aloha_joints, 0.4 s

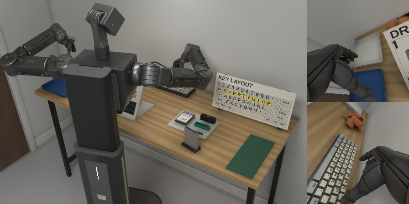R joints 60 44 -56 77 88 -66 -37, 599 -210 114, 0 0 -100, 50 86 0, 61, tips 12 -11 103, 13 89 104, 6 37 62, -8 34 55, -18 33 50. L joints 122 99 -102 133 74 -81 44, 397 383 275, 0 0 -100, -98 -18 0, 81, tips 13 10 103, 18 -89 104, 3 -90 105, -11 -90 102, -24 -88 86. Torso joints 715. Base. Camera -1190 -652 1096, 79 27 -54, 30 -95 -5
[2.137, 1.725, -1.786, 2.323, 1.291, -1.417, 0.774, 1.00, 0.013, 0.010, 0.103, 0.018, -0.089, 0.104, 0.003, -0.090, 0.105, -0.011, -0.090, 0.102, -0.024, -0.088, 0.086, 1.048, 0.761, -0.979, 1.351, 1.534, -1.149, -0.651, 0.75, 0.012, -0.011, 0.103, 0.013, 0.089, 0.104, 0.006, 0.037, 0.062, -0.008, 0.034, 0.055, -0.018, 0.033, 0.050, 0.715, 0.000, 0.000, 0.000]

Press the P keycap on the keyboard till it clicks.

done
